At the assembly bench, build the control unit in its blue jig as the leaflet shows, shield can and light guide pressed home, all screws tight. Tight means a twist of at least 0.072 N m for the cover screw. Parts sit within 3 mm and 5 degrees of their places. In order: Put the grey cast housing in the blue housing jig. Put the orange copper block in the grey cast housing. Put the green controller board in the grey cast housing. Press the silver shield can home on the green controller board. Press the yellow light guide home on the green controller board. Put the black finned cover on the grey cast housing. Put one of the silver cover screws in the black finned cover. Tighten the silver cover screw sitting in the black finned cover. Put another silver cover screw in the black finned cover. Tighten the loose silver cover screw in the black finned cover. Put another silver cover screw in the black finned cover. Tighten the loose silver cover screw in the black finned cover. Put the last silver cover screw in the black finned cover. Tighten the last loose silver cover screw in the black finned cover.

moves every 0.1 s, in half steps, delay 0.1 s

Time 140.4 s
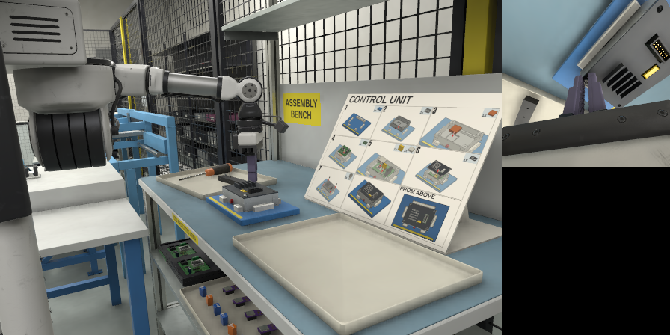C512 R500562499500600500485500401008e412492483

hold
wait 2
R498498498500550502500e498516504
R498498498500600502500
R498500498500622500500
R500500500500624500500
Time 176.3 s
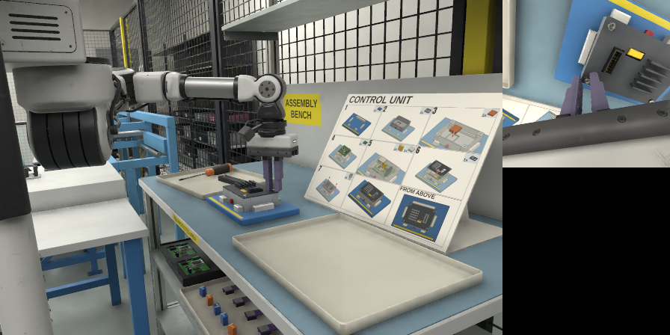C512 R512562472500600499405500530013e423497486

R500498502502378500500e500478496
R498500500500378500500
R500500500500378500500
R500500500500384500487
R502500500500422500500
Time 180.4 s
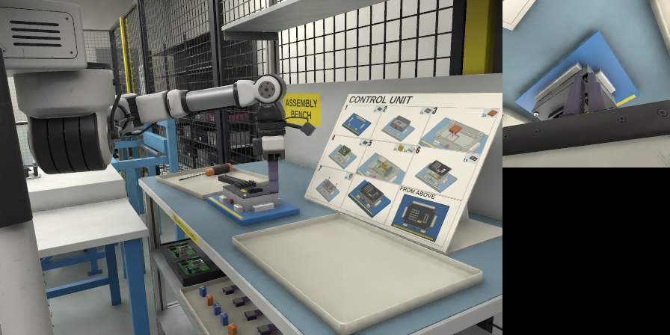C512 R512562473501600500495500400007e424513488

R498500498500410502500
R498500498498382502500
R500502498498376500500e502498500
R500502500500376500500
R500500500500378500500
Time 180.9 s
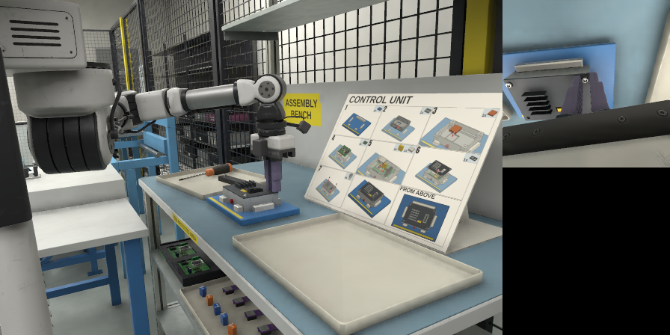C512 R512562473500600500573500432012e424511488

R500500500500378500500
R500498500500378500500
R500500502500378500500
R500500502500378500500
R500500500500376500500
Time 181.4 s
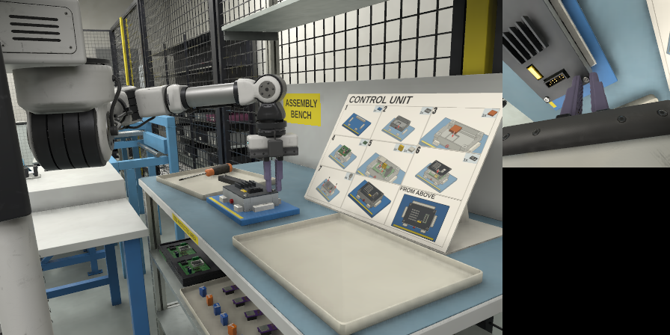C512 R512562473500600500593500536012e424507488

R500500500500376498500e494494499
R498500500500378498500
R498500500500378500500
R500500498500378500500
R502500498500378500500
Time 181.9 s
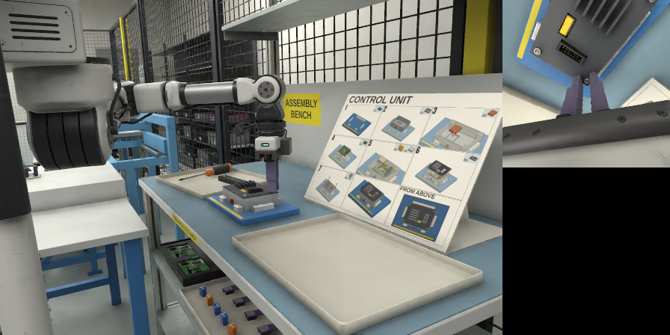C512 R512562473500600500508500600012e423504488

R500500500500378500500
R500500500500378500500
R500500500500378500500
R500500502500378500500
R500500502500376500500e498482496
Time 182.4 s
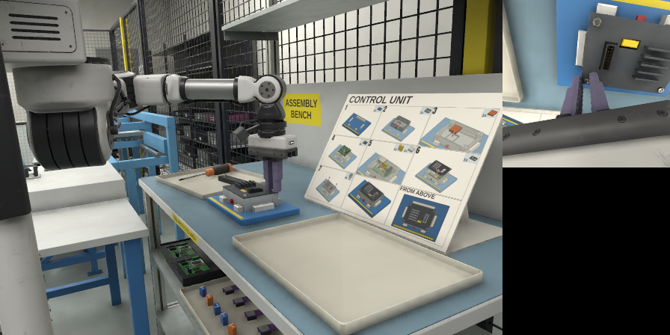C512 R512562473499600500414500550012e423498487

R500500500500376500500
R500498500500378500500
R500496500500378500500
R500498500500378500500e503476494
R500500500500384500488
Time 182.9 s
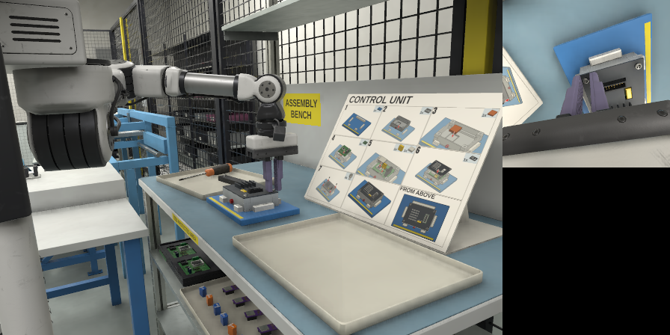C512 R512561473500600499418500443012e423492485

R500502500500422500500
R500502500500462500500
R500500500500486500500
R500500498
hold
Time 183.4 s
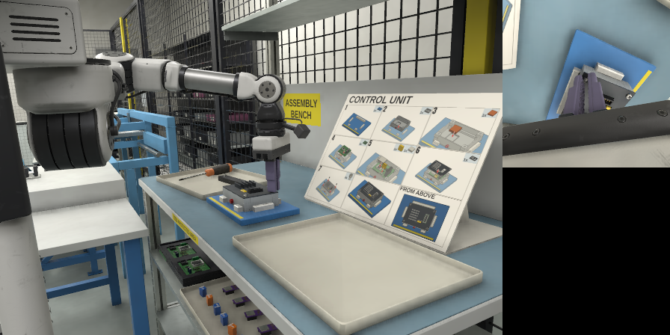C512 R512562473500600500455500411008e424489485

hold
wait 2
R500500498500552500500
R500500498500602500500e497528508
R500500498500622500500
R500500498500624500500
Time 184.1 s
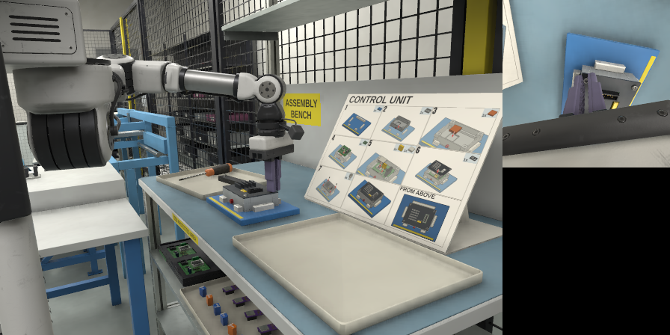C512 R512562473500600500420500440007e423493486

R500498498500624500500
R500498498500624500500
R500500498500624500500e497530506
R500500498500624500500
R500500498498624500500
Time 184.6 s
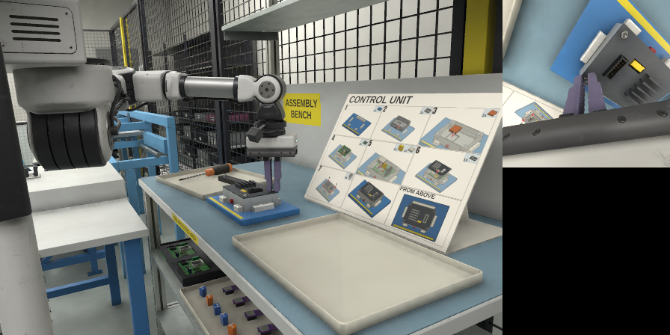C512 R512562473500600501411500546007e423500487

R498502498498624500500
R498502498500624500500
R498502498500624500500
R498502498500624502500
R498502498500624502500
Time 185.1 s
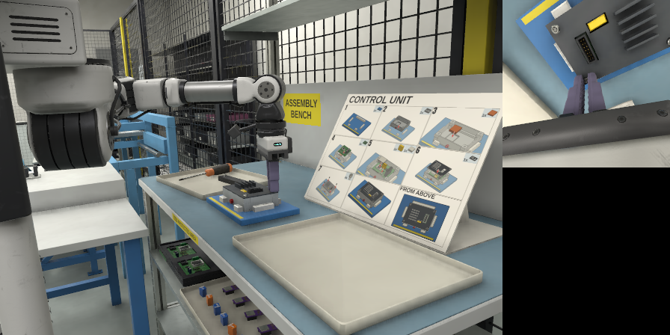C512 R512562473500600501503499600007e423504488

R500502498500624502500e506522503
R500502498500624502500
R500502496500624500500
R498502496498624500500
R498502496498624502500
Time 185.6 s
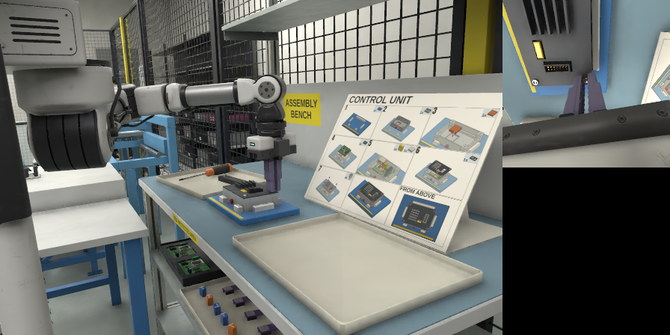C512 R512562473501600501592499540007e423508488

R498502496500624502500
R498502496500624502500
R498502496500624502500
R498500496498624502500
R500500498498624502500e506516501
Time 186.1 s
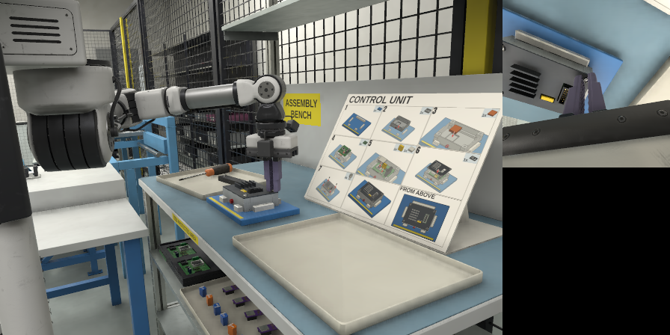C512 R512562473501600501576500434007e423511488

R500500498500624502500
R500500498500616500514
R500500496500580500505
R500502496500532500500
R500502498500464500500
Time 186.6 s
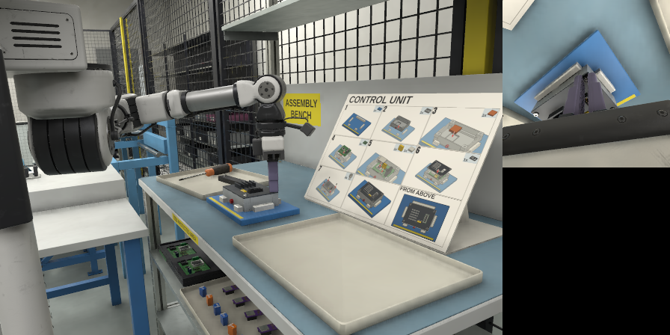C512 R512562473500600500494500400020e424513488

R500500502500408500500
R500498500498382500500
R500498500500378500500e498496502
R500500502500378500500
R500502500500378500500
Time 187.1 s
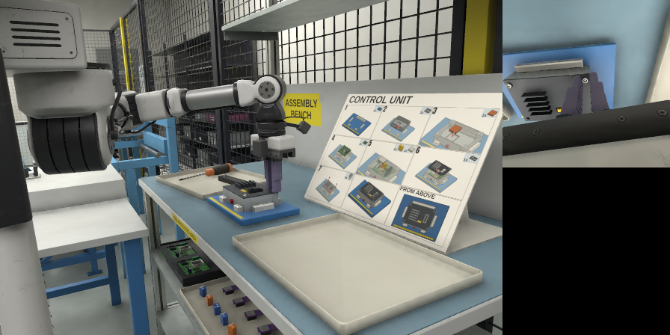C512 R512561473500600500573500431012e424511488

R498502500500376500500
R500498500500378500500
R498498500500378500500
R500498498500378500500
R500500498500378498500
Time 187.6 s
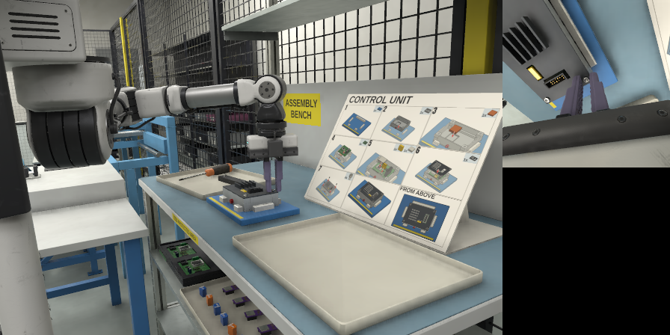C512 R512562473500600501593500536012e423508488

R500502500500378498500
R500502502500376500500
R500500502500376500500
R500500500500378500500e500490498
R500500500500378500500
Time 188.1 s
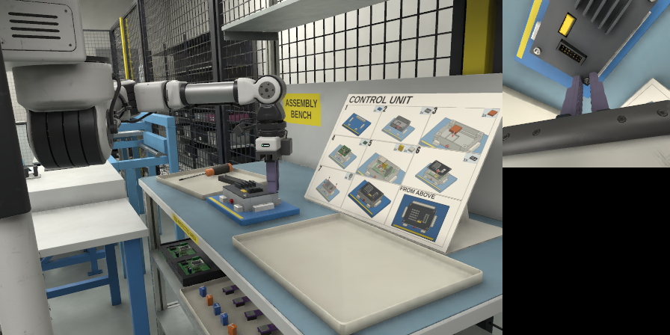C512 R512562473500600501507499600012e423504488

R500500500500378500500
R502500500500378500500
R500502500500378498500
R500500500500378498500e496488498
R498500500500378500500
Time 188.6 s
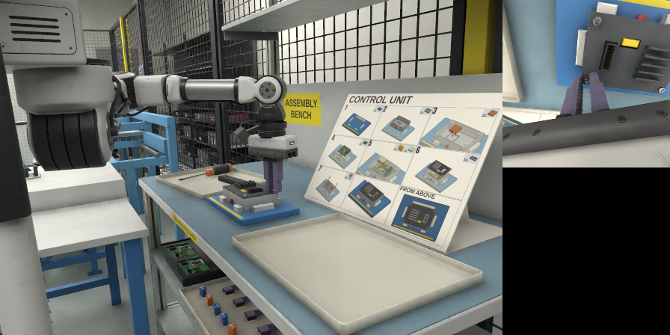C512 R512562473500600500414500550012e423500487

R498500500500376500500
R500500502500376500500
R502500502500378500500
R502500500500378500500
R500500498500384500488
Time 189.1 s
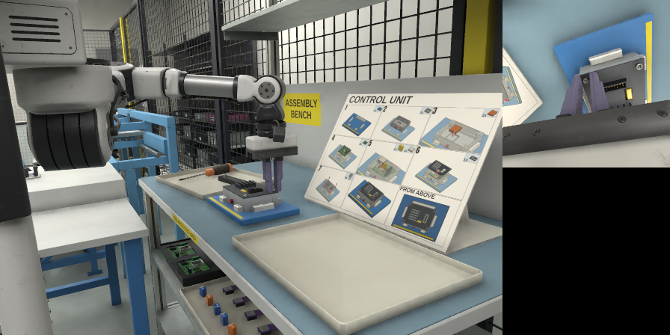C512 R512562473500600500417500444013e423493485

R500500498500422500500
R500500500500462500500e500500500
hold
R500500498498496500500
hold
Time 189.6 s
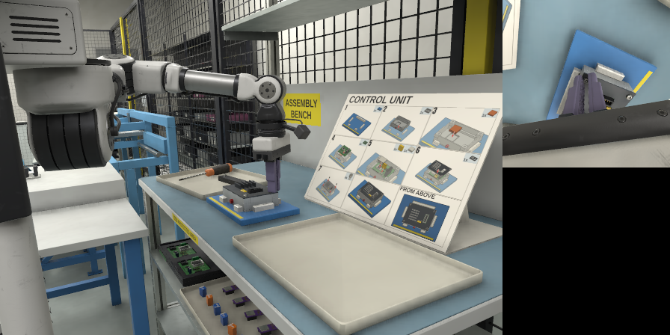C512 R512562473500600500454500411008e424491485

hold
hold
hold
R500500498500544500500
R498500498500588500500
R500500498500608500500
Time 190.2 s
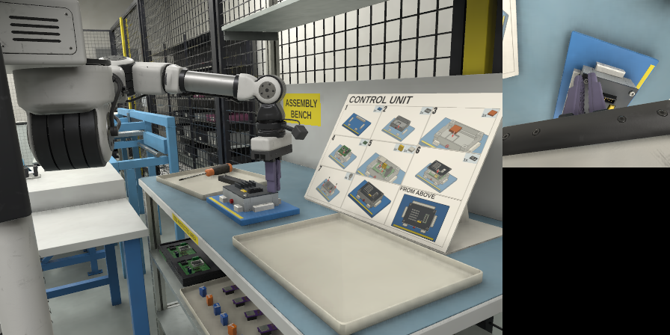C512 R512562473500600500430500428008e423493485

R500500498500610500500
R500500498500610500500
R500500498500608500500
R500500500500608500500
R500500500500610500500e497528506
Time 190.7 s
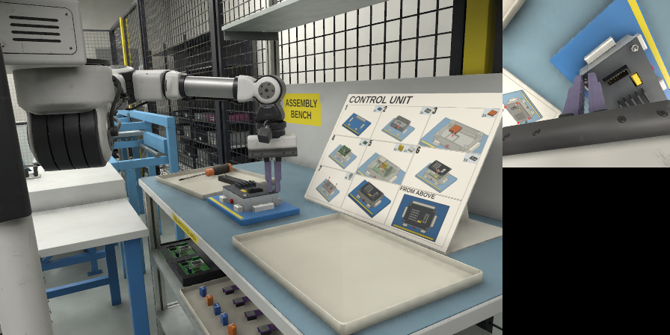C512 R512562473500600500402500519008e423498487

R500500500500610500500
R500500500500608500500
R500500498500606500500
R500500498500606500500
R500500498500606500500
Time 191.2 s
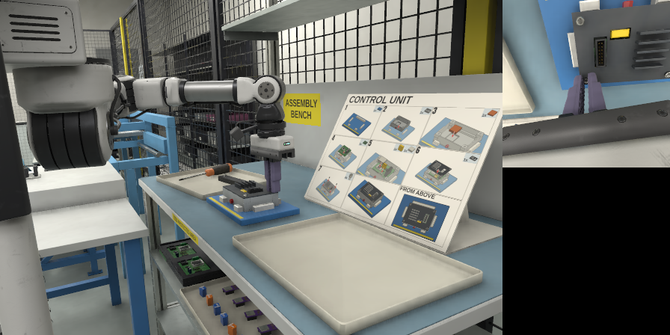C512 R512562473500600500462500592008e423503487

R502500498500608500500
R502500498500608500500
R502500498500608500500e502518502
R502500498500608500500
R502500498500602500500
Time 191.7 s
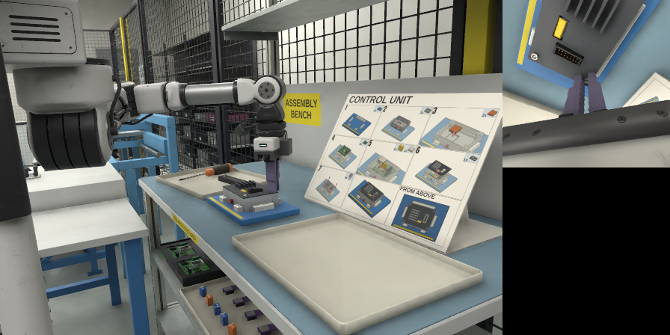C512 R512562473500600500556500583008e423507488

R500500496500578500500
R500500500500492500500
hold
hold
hold
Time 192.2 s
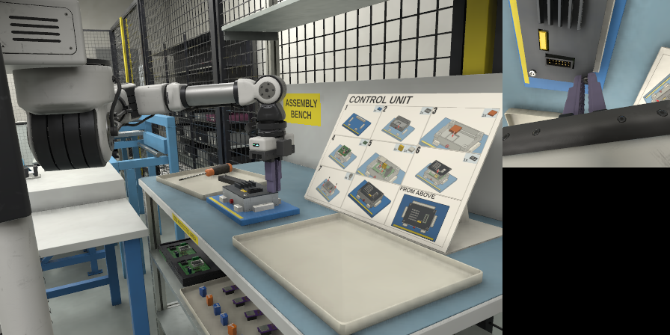C512 R513562473500600501567500574008e423507488

hold
R500500500500546500500
R500500500500590500500
R500500500500606500500
R500500500500600500500
R500500500500584500500
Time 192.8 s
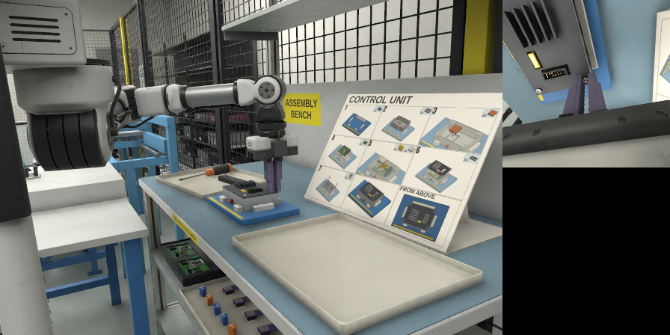C512 R512562473500600500597500523008e423509488

R500500500500566500500
R500500500500548500500
R500500500500532500514
R500500500500516500505
R502500500500506500500
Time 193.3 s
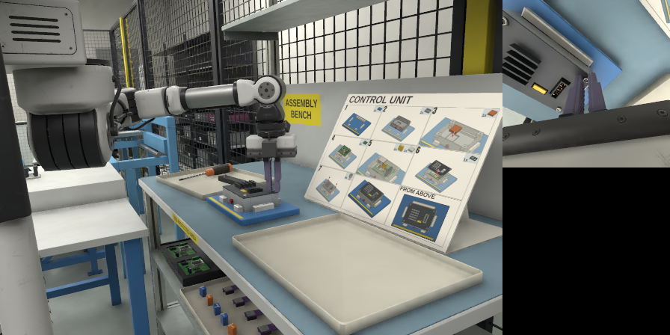C512 R512562473500600500597500476008e423510488

hold
hold
hold
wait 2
R498484500
R498466504500500500507e498492500
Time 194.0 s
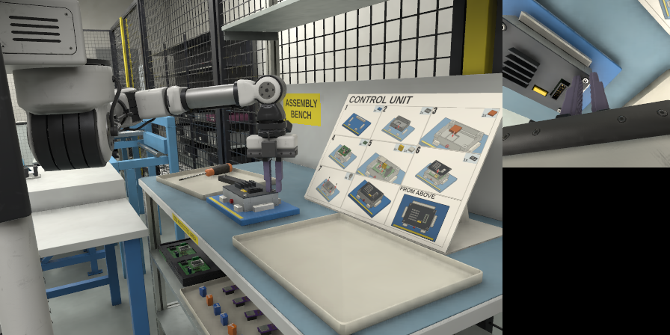C512 R512561473500600500597500475013e423509488

R492454519500496500500
R486456541500486500500
R478472560500454500500
R471490573500420500500
R461500591500404500500
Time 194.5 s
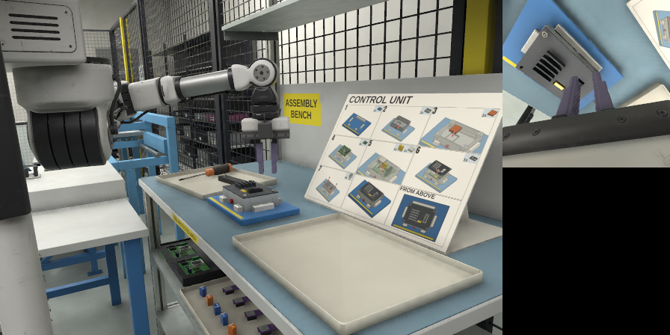C512 R508552485501600500600499507020e418505487

R455500608502402500500
R448502617502404500500
R446504619500404500500
R446504617500402500500
R448504617502402500500
